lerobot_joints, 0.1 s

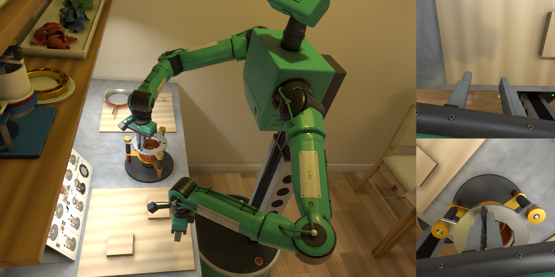R joints 67 10 -78 86 66 -96 18, 571 52 175, 1 0 -100, 82 -58 1, 5. L joints 30 72 -52 115 66 -79 30, 445 409 101, 0 0 -100, -17 -99 0, 42. Torso joints 803. Base. Camera 562 965 1015, -21 -73 -65, -98 15 14
{"right_j1.pos": 67.2, "right_j2.pos": 9.6, "right_j3.pos": -77.6, "right_j4.pos": 86.2, "right_j5.pos": 66.2, "right_j6.pos": -96.0, "right_j7.pos": 18.2, "right_grip.pos": 4, "left_j1.pos": 30.4, "left_j2.pos": 71.7, "left_j3.pos": -52.0, "left_j4.pos": 115.5, "left_j5.pos": 66.4, "left_j6.pos": -79.5, "left_j7.pos": 30.4, "left_grip.pos": 38, "t1.pos": 802.8, "forward.pos": 0.0, "left.pos": 0.0, "turn_left.pos": 0.0}

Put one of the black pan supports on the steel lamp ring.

{"right_j1.pos": 66.8, "right_j2.pos": 9.6, "right_j3.pos": -77.8, "right_j4.pos": 86.1, "right_j5.pos": 65.9, "right_j6.pos": -95.5, "right_j7.pos": 18.0, "right_grip.pos": 0, "left_j1.pos": 30.4, "left_j2.pos": 71.7, "left_j3.pos": -52.0, "left_j4.pos": 115.5, "left_j5.pos": 66.4, "left_j6.pos": -79.4, "left_j7.pos": 30.4, "left_grip.pos": 38, "t1.pos": 802.5, "forward.pos": 0.0, "left.pos": 0.0, "turn_left.pos": 0.0}
